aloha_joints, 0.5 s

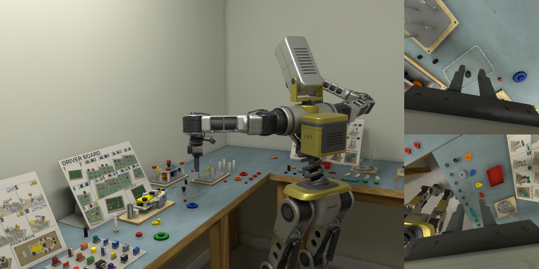R joints 97 75 -68 112 -76 116 18, 352 -352 321, 0 0 -100, 38 -92 0, 33. L joints 96 73 -107 106 -92 79 102, 405 366 120, 1 2 -100, -93 36 0, 29. Torso joints 446. Base. Camera -1186 1163 629, 87 -46 -19, -47 -88 -2
[1.681, 1.268, -1.873, 1.852, -1.613, 1.376, 1.785, 0.26, 1.699, 1.303, -1.189, 1.949, -1.334, 2.025, 0.314, 0.30, 0.446, 0.000, 0.000, 0.000]

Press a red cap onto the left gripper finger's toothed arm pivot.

[1.665, 0.941, -1.858, 1.841, -1.586, 1.355, 1.771, 0.26, 1.703, 1.302, -1.189, 1.947, -1.332, 2.027, 0.314, 0.30, 0.445, 0.000, 0.000, 0.000]
